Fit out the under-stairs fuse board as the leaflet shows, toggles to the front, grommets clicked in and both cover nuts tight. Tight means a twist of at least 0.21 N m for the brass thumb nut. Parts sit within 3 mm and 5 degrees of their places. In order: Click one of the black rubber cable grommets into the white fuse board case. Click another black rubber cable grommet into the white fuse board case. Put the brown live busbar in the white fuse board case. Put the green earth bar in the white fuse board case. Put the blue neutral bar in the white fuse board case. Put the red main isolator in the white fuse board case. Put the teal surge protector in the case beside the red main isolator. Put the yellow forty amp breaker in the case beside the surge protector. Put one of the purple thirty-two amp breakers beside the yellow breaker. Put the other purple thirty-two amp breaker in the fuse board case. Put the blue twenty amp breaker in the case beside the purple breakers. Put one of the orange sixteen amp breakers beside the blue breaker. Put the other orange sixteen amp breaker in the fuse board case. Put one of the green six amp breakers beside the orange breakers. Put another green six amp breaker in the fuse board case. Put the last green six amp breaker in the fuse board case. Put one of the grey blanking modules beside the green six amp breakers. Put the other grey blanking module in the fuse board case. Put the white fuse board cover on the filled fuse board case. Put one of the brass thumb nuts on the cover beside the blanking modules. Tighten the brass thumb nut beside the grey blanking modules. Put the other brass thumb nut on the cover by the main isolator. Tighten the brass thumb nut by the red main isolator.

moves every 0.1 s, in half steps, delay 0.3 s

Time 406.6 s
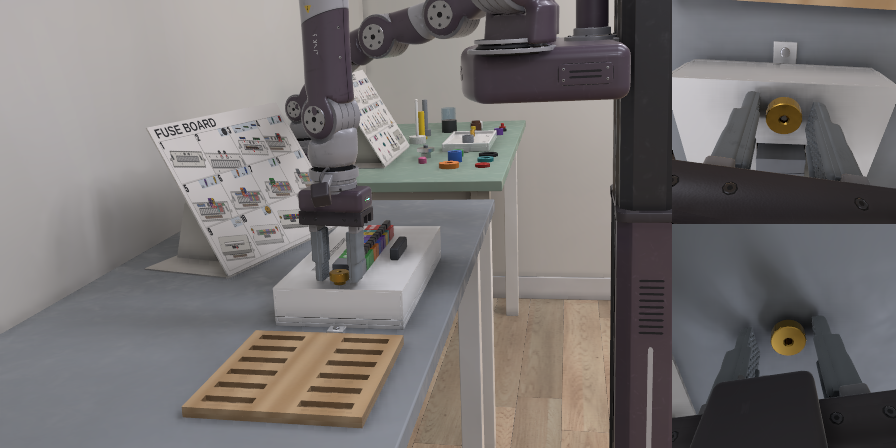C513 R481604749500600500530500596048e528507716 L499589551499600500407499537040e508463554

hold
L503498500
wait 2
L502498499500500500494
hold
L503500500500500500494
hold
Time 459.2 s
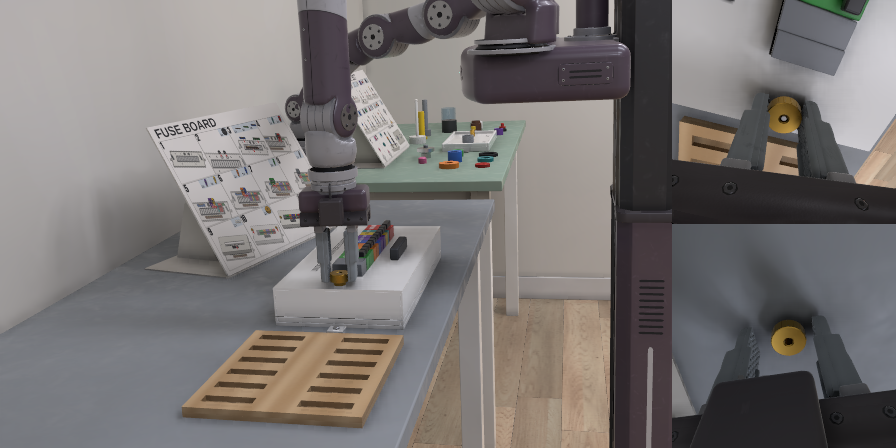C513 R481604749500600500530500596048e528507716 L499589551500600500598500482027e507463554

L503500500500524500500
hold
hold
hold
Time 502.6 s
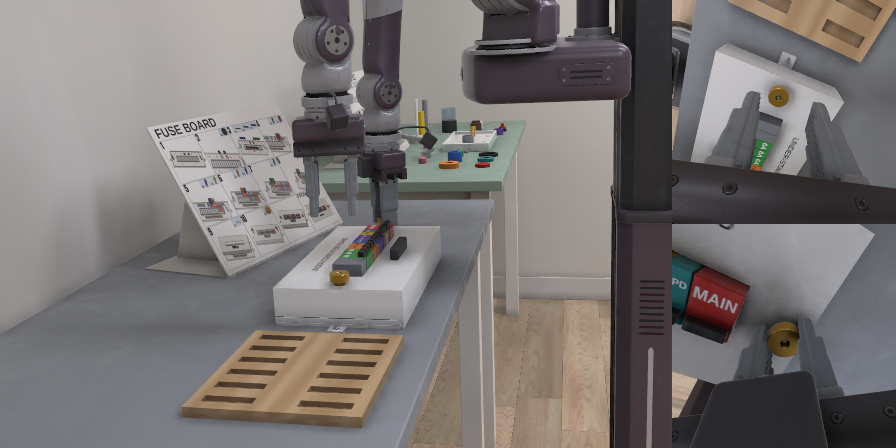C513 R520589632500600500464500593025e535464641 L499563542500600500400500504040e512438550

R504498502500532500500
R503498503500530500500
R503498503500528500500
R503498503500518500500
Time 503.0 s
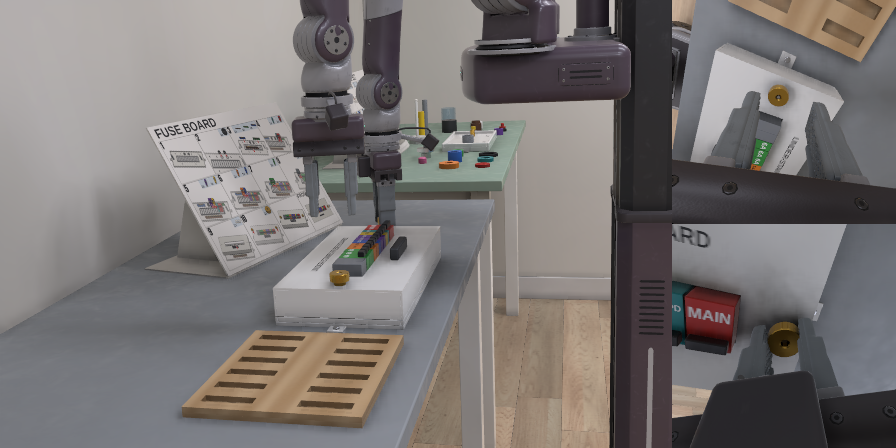C513 R520589632500600500486500599025e535464640 L498563542500600500400500504040e512438550

hold
hold
R503498500500506500500
R504498502500534500500
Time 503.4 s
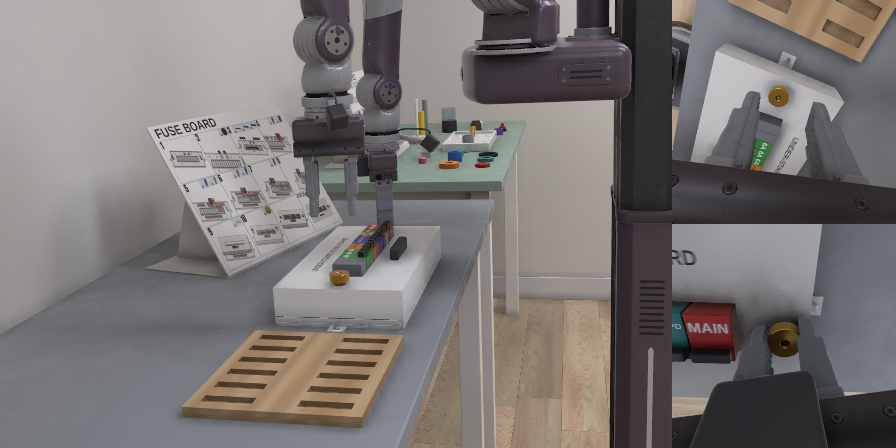C513 R520589632500600500503500600025e535464641 L499563542500600500400500504040e512438550

R504498502500560500500
R501498502500574500500
R501498502500576500500
R501498502500576500500
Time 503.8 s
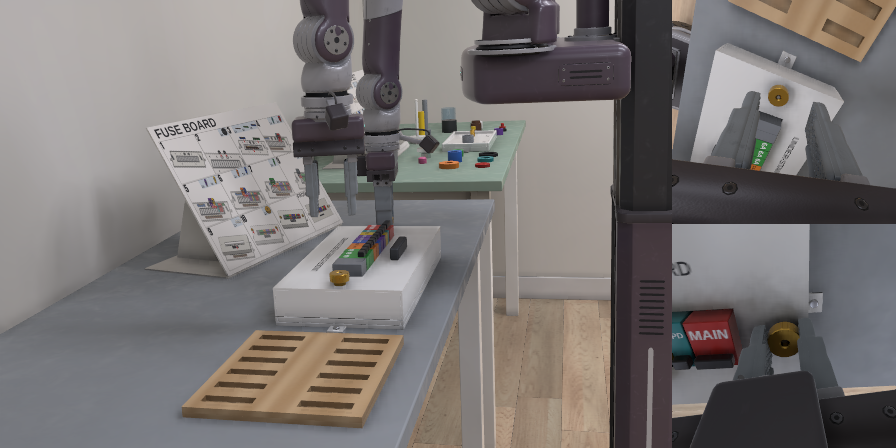C513 R520589632500600500525500597025e535464640 L498563542500600500400500504040e512438550

R501498502500576500500
R501498502500576500500
R501498502500576500500
R501498502500576500500
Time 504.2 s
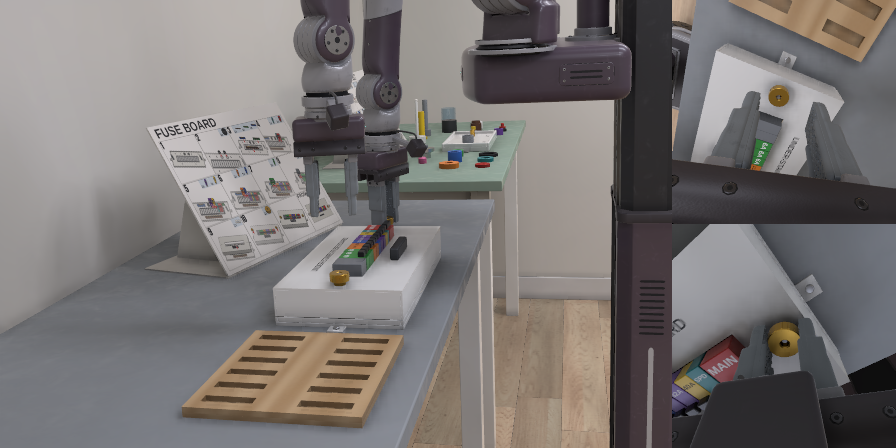C513 R520589632500600500567500574025e534464640 L499563542500600500400500504040e512438550

R501498502500576500500
R501498502500578500500
R501498502500576500500
R501498502500576500500
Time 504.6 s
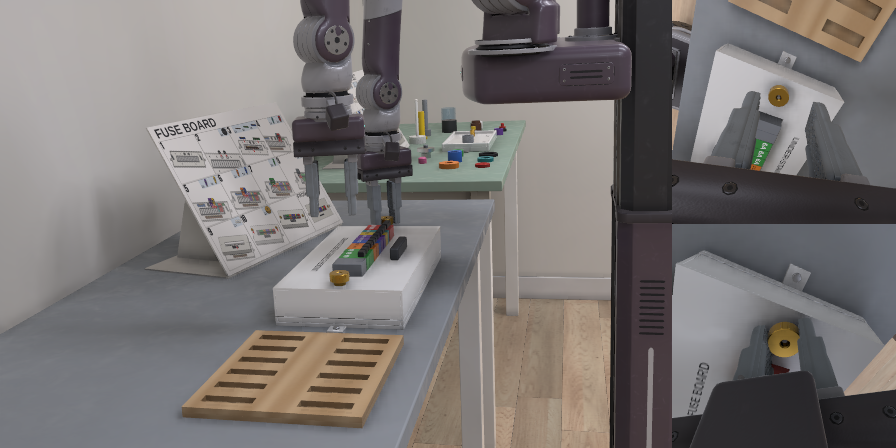C513 R520589632500600500596500526025e534464640 L499563542500600500400500504040e512438550

R501498502500576500500
R501498502500570500500
R501498502500542500500
R501498502500514500500
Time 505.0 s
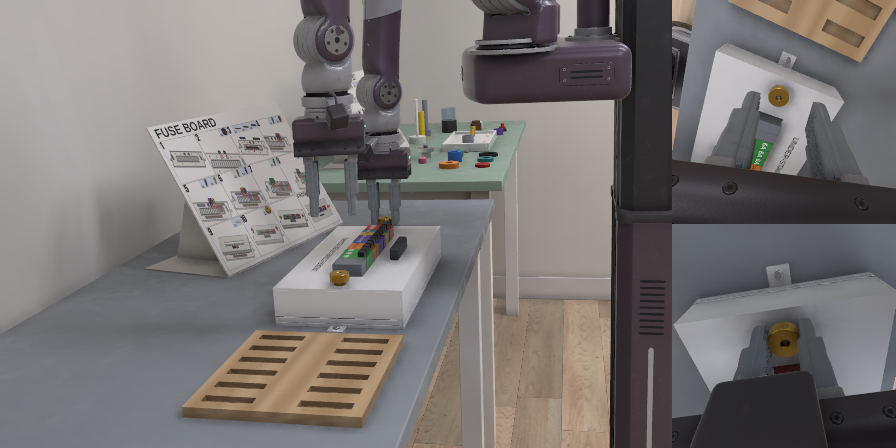C513 R520589632500600500594500465025e534463640 L499563542500600500400500504040e512438550

hold
hold
R501498502500500500515
hold
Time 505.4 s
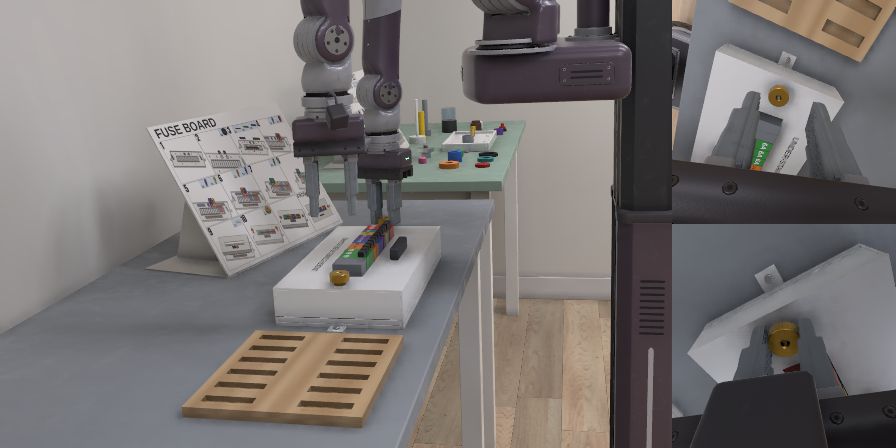C513 R520589632500600500585500448025e534463640 L499563542500600500400500504040e512438550

hold
hold
hold
hold
hold
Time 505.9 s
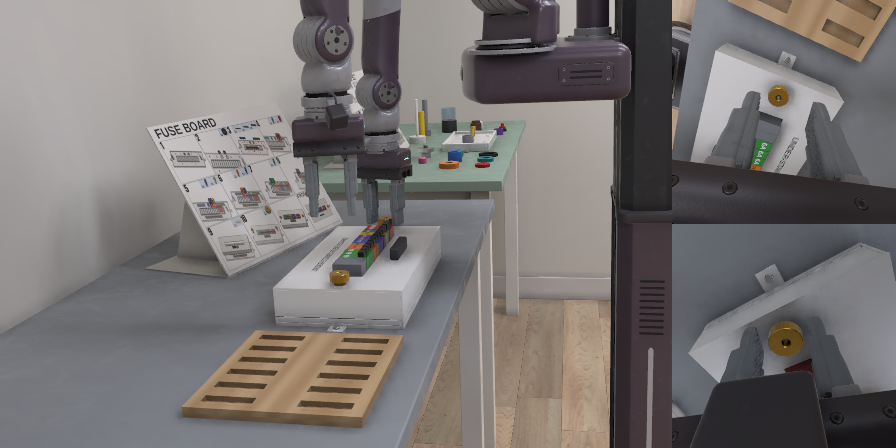C513 R520589632500600500585500448040e534463640 L499563542500600500400500504040e512438550

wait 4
R503500500500494500500
R503500500500472500500
R503498500500450500500
R501498502500438500500
R503498503498436501500
R503498503498436501500
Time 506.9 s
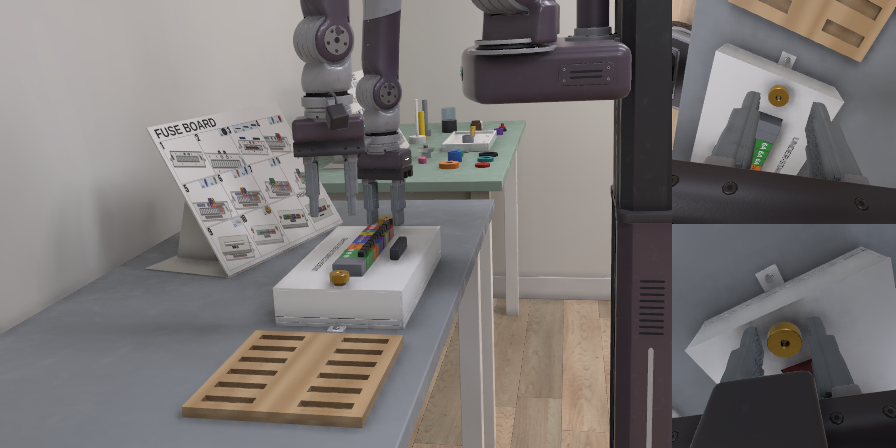C513 R520589632501600500589500455040e534464640 L499563542500600500400500504040e512438550

R501498502500436500500
R501498502500436500500
R503498500500438500500
R503498500500438500500
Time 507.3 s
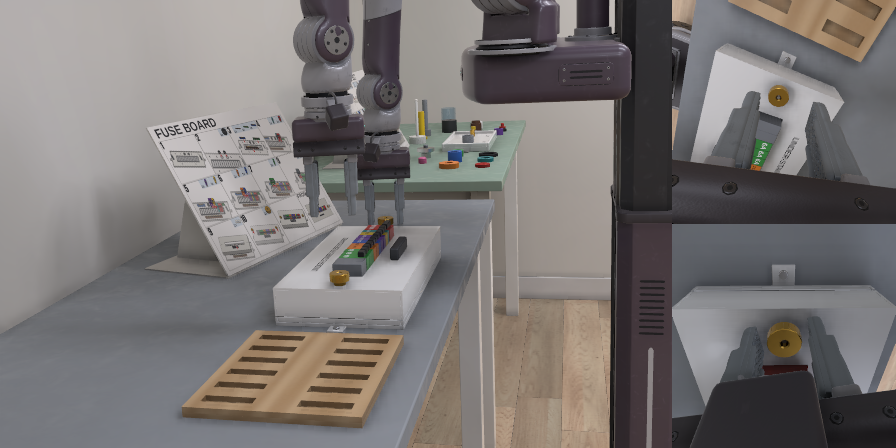C513 R520589632500600500600500505040e534463640 L499563542500600500400500504040e512438550

R501500502500436500500
R501500502500438500500
R501498502500438500500
R501498502500438500500
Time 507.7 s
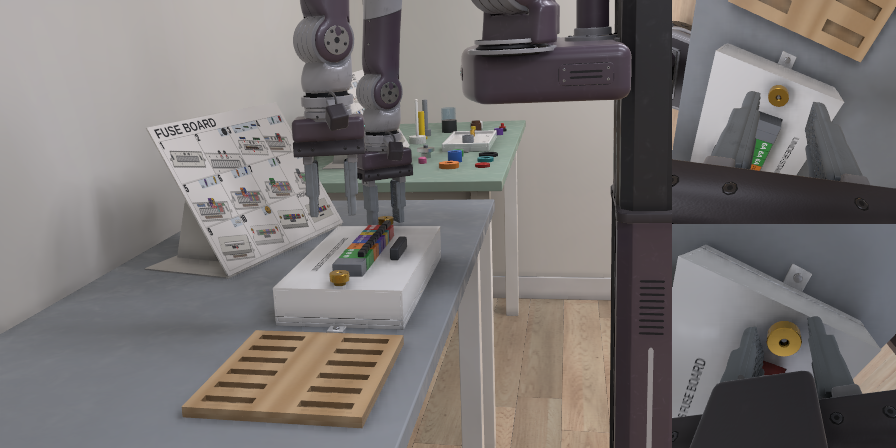C513 R520589632500600500590500544040e534463640 L499563542500600500400500504040e512438550

R501498502500436500500
R503498500500436500500
R504498502500436500500
R504500502500438500500
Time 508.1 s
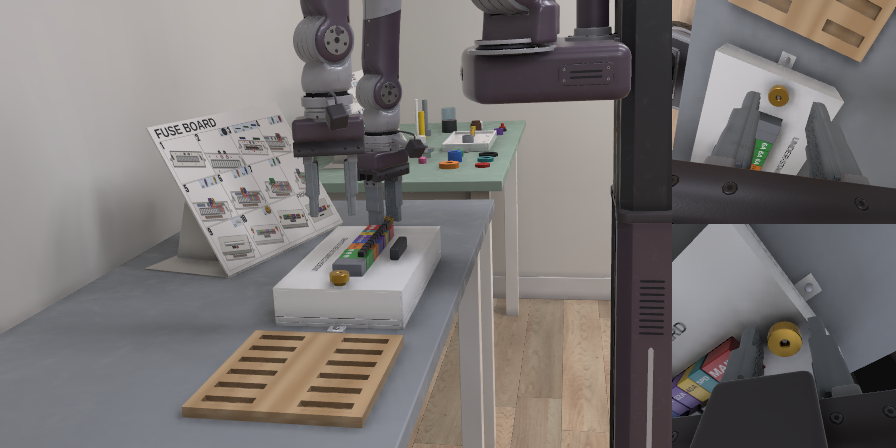C513 R520589632500600500556500583040e534463640 L499563542500600500400500504040e512438550

R501500502500438500500
R501498502500436500500
R501498502500436500500
R501498502500436500500
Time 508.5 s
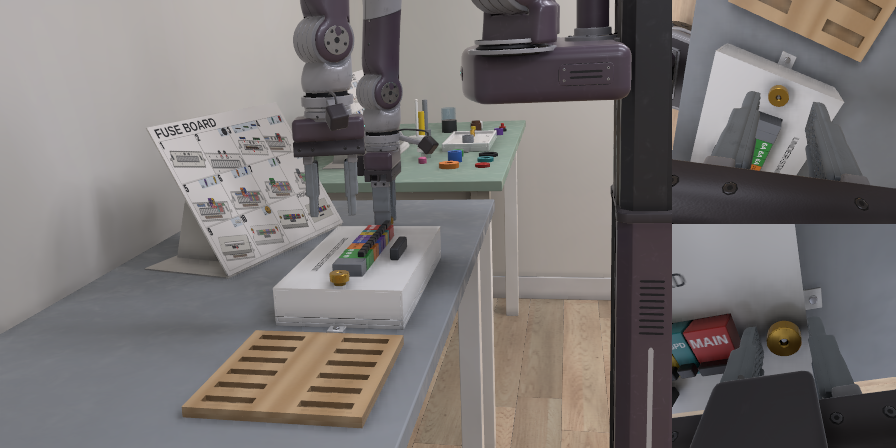C513 R520589632500600500513500599040e533463640 L499563542500600500400500504040e512438550

R504500502500438500500
R503498503500438500500
R501498502500436500500
R501498502500436500500
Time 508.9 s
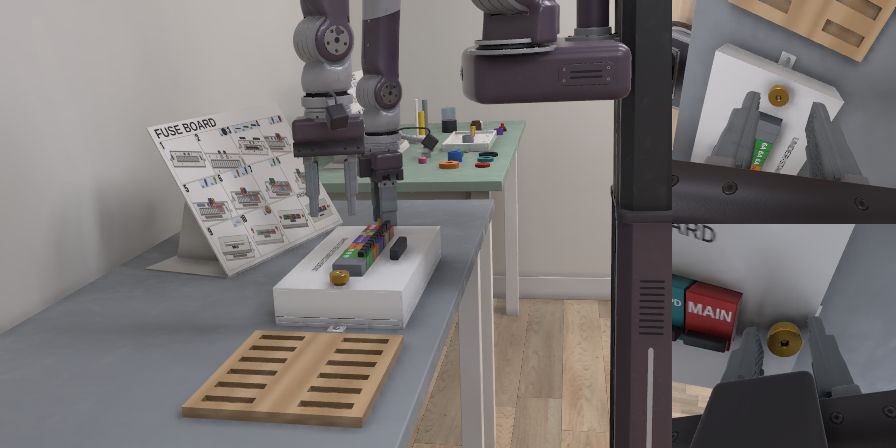C513 R520589632500600500472500596040e533463639 L499563542500600500400500504040e512438550

R503500500500436500500
R503498500500444500500
R503498500500466500500
R501498502
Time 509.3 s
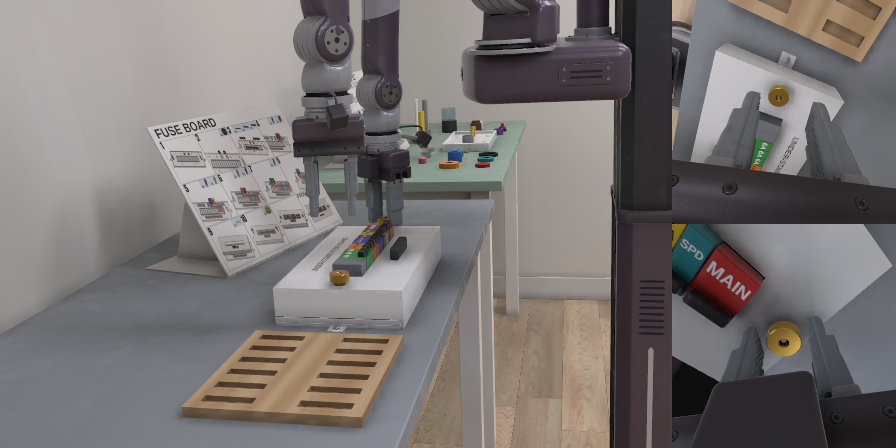C513 R520589632500600501428500569040e532463639 L499563542500600500400500504040e512438550

hold
hold
hold
hold
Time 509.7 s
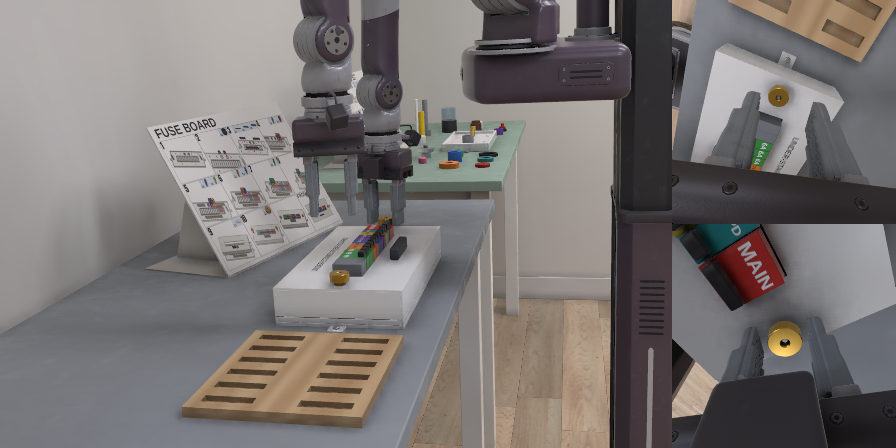C513 R520589632500600501415500552040e532463639 L499563542500600500400500504040e512438550

hold
R503498500500500500494
hold
R501498502498500501494
R501500502498500501494
R503500503500500500494
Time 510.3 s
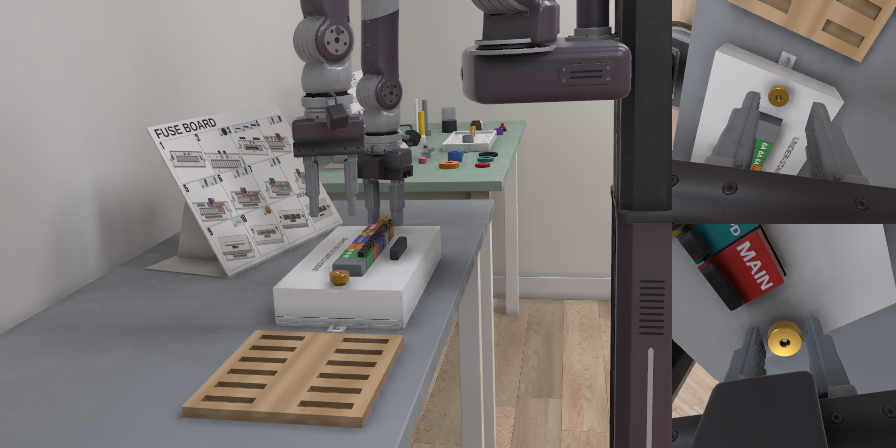C513 R520589632500600501415500552034e532463639 L499563542500600500400500504040e512438550

R503498503500500500494
R501498502500500500494
hold
R501498502500500500494
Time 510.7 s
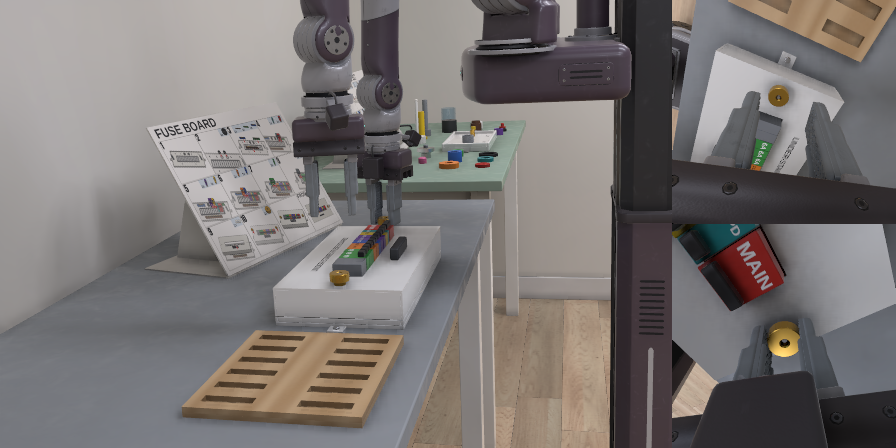C513 R520589632500600500415500552026e532463639 L499563542500600500400500504040e512438550

hold
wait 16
R501498502500508500500
R501498502500536500500
R501498502500566500500
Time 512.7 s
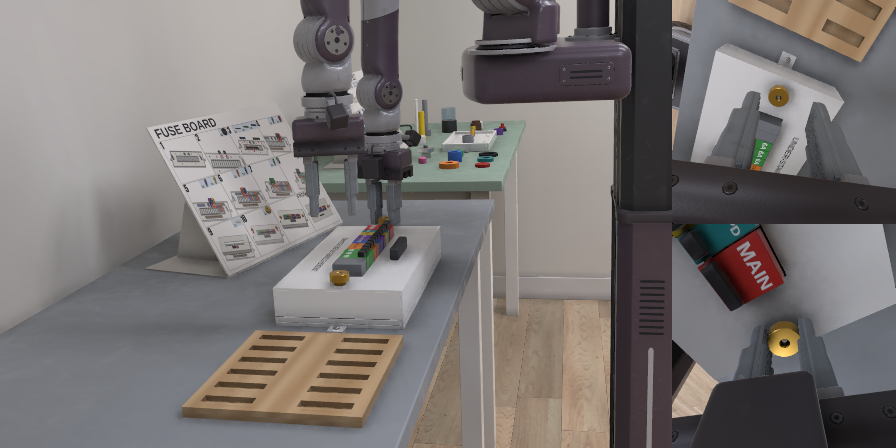C513 R520589632500600500415500552025e532463639 L499563542500600500400500504040e512438550

R501498502500580500500
R504498502500580500500
R504498502500580500500
R501498502500582500500
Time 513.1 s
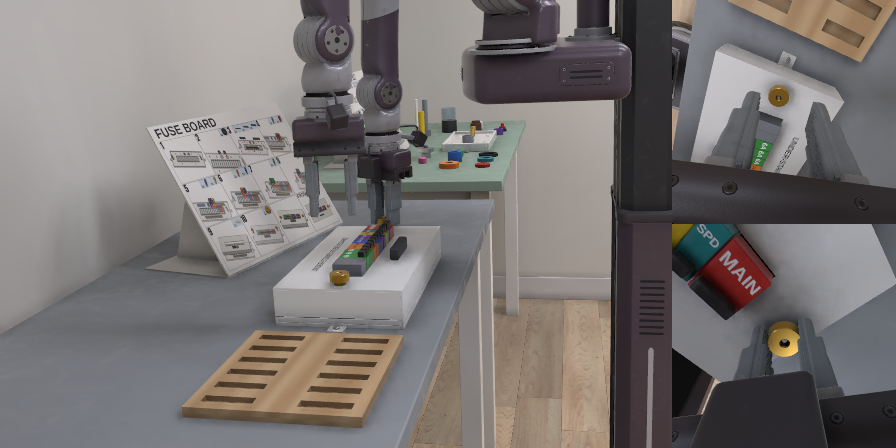C513 R520589632500600500431500572025e532463639 L499563542500600500400500504040e512438550

R503498503500582500500
R501498502500582500500
R503498500500580500500
R503498500500582500500
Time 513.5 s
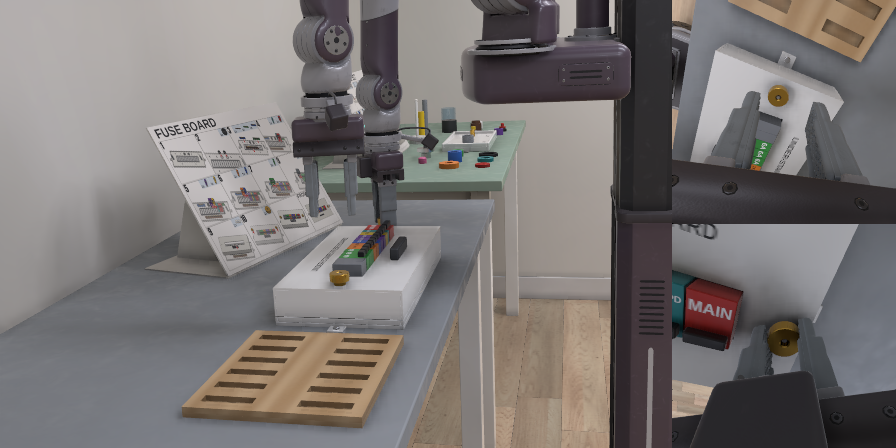C513 R520589632500600500483500598025e531463639 L498563542500600500400500504040e512438550

R503498500500580500500
R503498500501580502500
R504498502501582502500
R501498502500582500500
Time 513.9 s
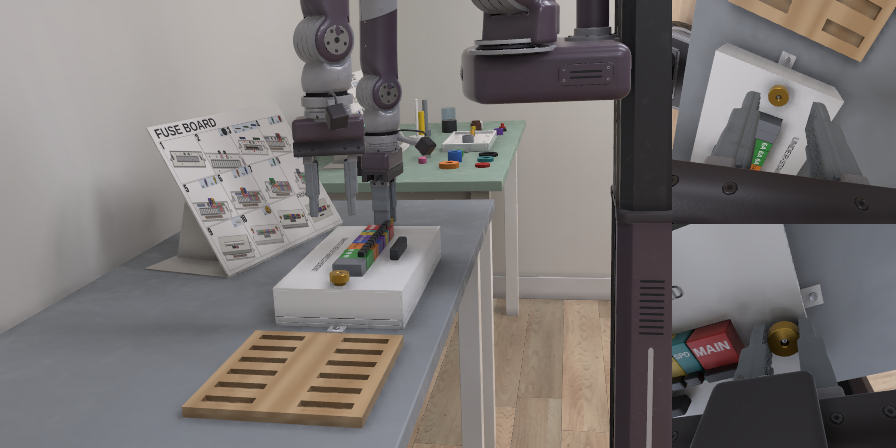C513 R520589632501600500542500591026e530463638 L498563542500600500400500504040e512438550

R501498502500582500500
R501498502500580500500
R503498503500580500500
R503498503501580502500
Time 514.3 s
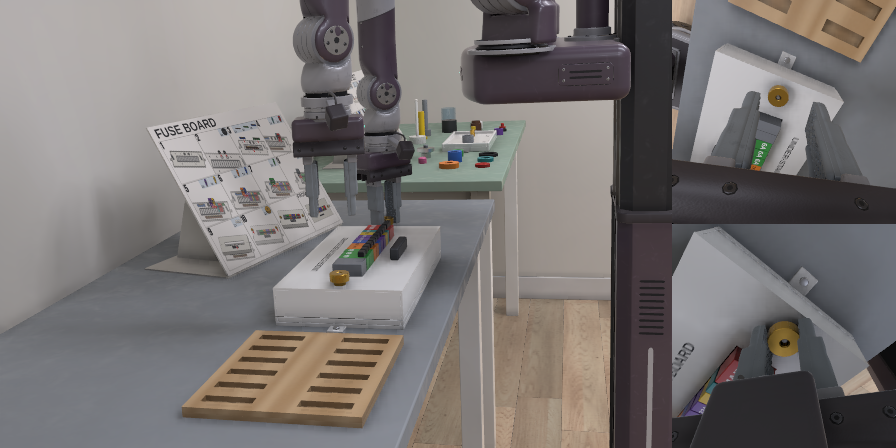C513 R520589632501600500586500552026e529462637 L498563542500600500400500504040e512438550

R503498503501582502500
R504498502500582500500
R504498502500574500500
R504498502500544500500
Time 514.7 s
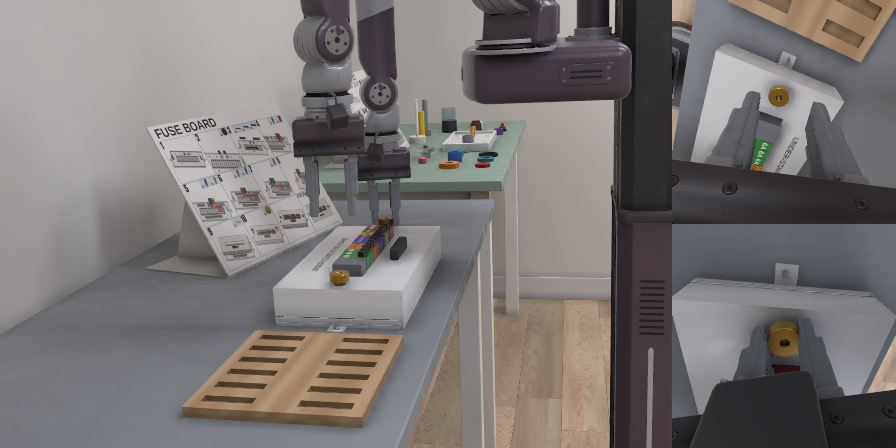C513 R520589632500600500599500487026e528462637 L499563542500600500400500504040e512438550

hold
hold
R504498502500500500514
hold
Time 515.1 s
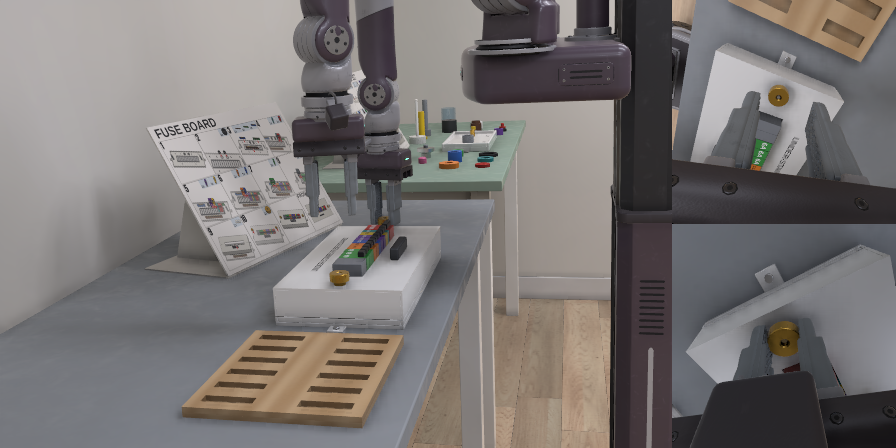C513 R520589632500600500585500447025e528462637 L498563542500600500400500504040e512438550

hold
hold
hold
hold
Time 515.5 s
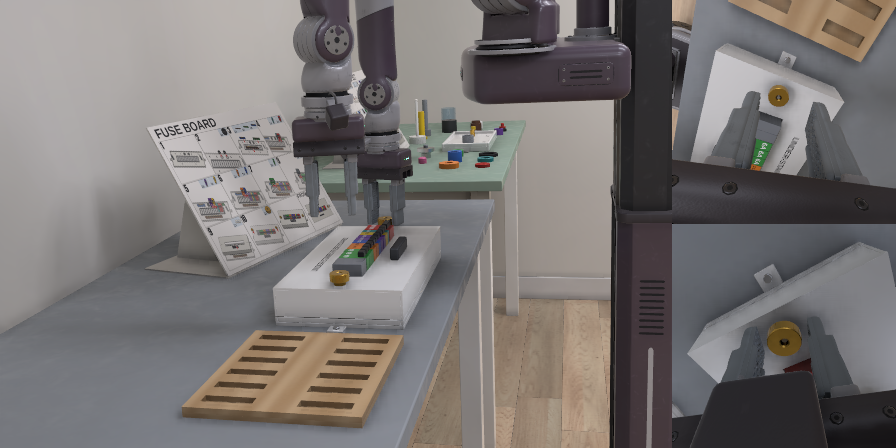C513 R520589632501600500585500447039e528462637 L499563542500600500400500504040e512438550

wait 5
R501500502500494500500
R501500502500472500500
R503498503500450500500
R504498502498438501500
R503500500498436501500
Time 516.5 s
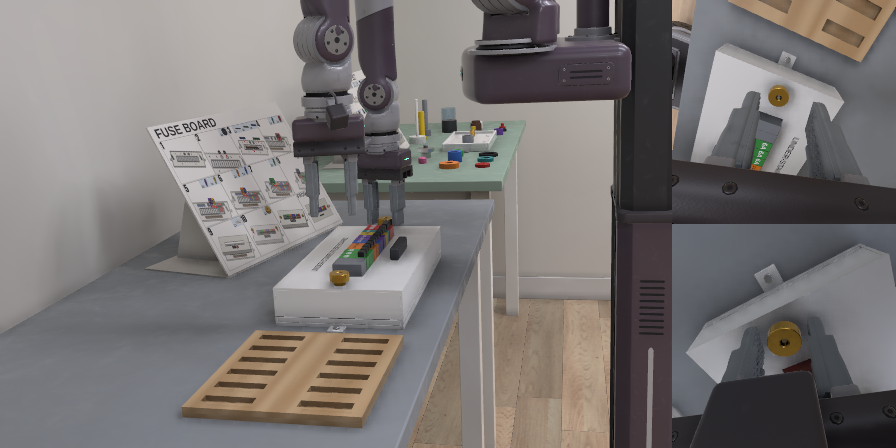C513 R520589632501600500587499451039e527462637 L499563542500600500400500504040e512438550

R503498500500438500500
R503498503500438500500
R503500503500436500500
R501498502500438500500
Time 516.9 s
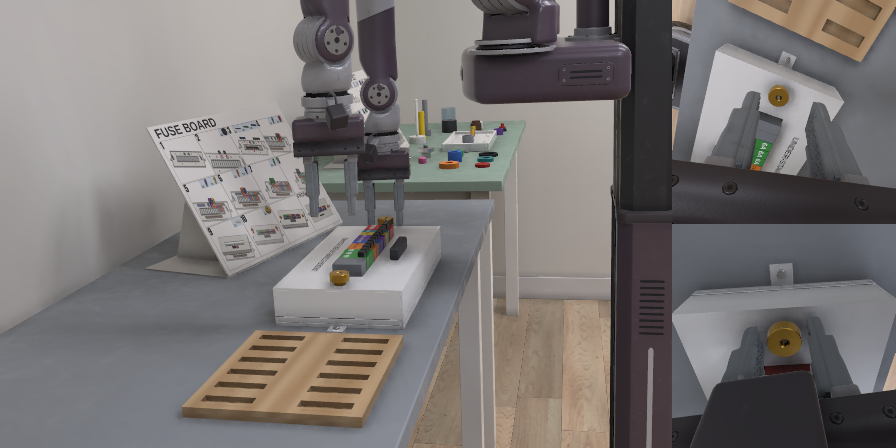C513 R520589632500600500600500498039e528462637 L499563542500600500400500504040e512438550

R503498500500438500500
R504498502500438500500
R503500503500436500500
R503500503500438500500
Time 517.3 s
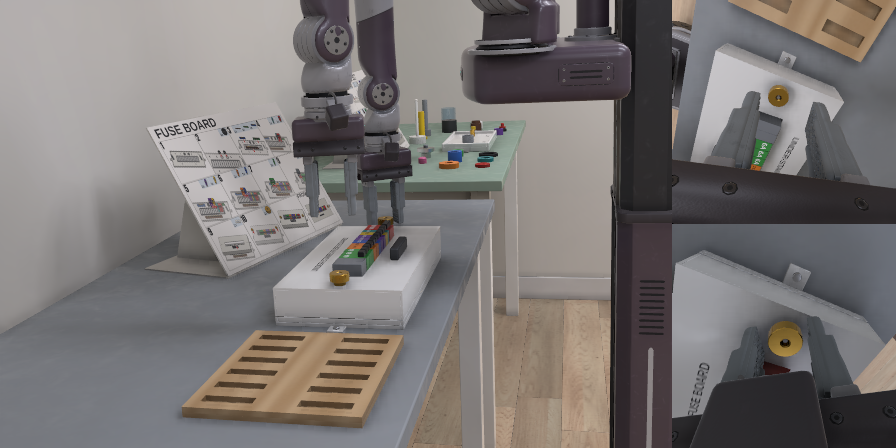C513 R520589632500600500592500538039e528462637 L498563542500600500400500504040e512438550

R504500502500438500500
R504498502500438500500
R504498502500436500500
R501498502500438500500
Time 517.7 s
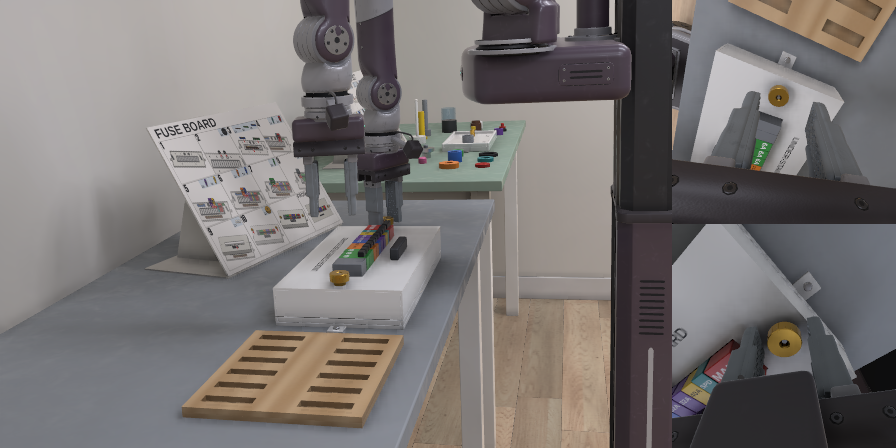C513 R520589632500600500561500579040e527462636 L499563542500600500400500504040e512438550

R501498502500438500500
R501498502500438500500
R501498502501438502500
R500498500501438502500
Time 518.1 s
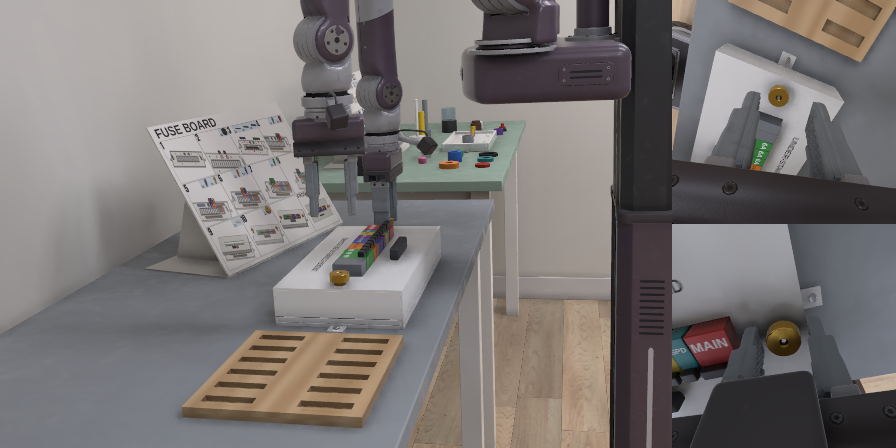C513 R520589632500600500524500597040e527462636 L499563542500600500400500504040e512438550

R503498500500438500500
R503498500500438500500
R501500502500438500500
R501500502500436500500
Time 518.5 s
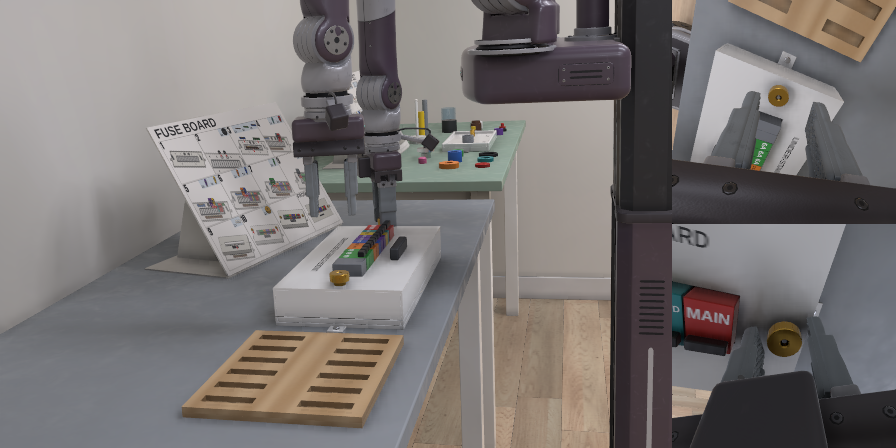C513 R520589632500600501472499596040e529462637 L499563542500600500400500504040e512438550

R503500500500438500500
R503498500498438501500
R503498500498444501500
R501498502500466500500
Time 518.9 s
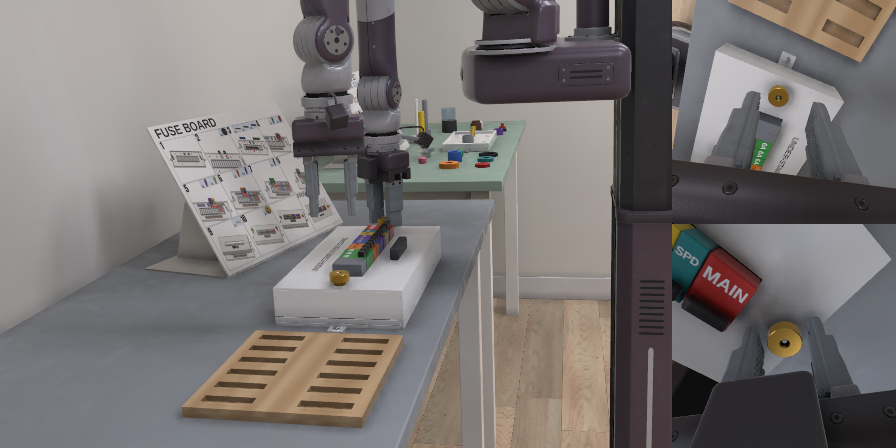C513 R520589632500600501432500574039e528462636 L498563542500600500400500504040e512438550

hold
hold
R503498503
hold
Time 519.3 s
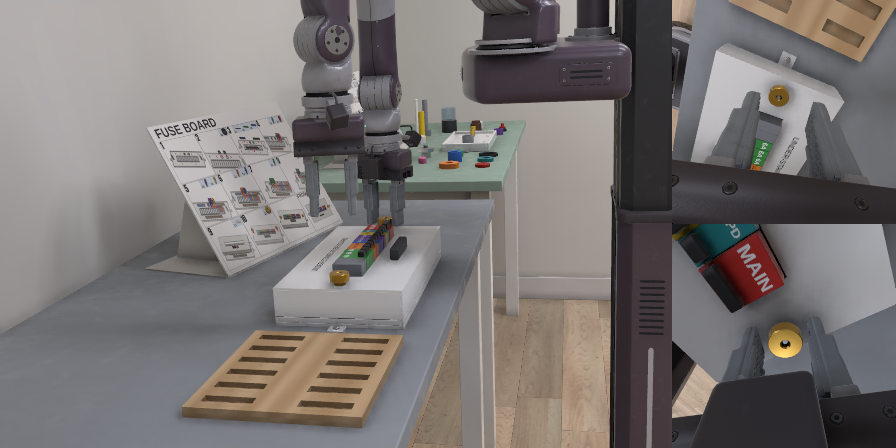C513 R520589632500600500415500552039e528462636 L499563542500600500400500504040e512438550

hold
hold
R503500503500500500494
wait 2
R503498500500500500494
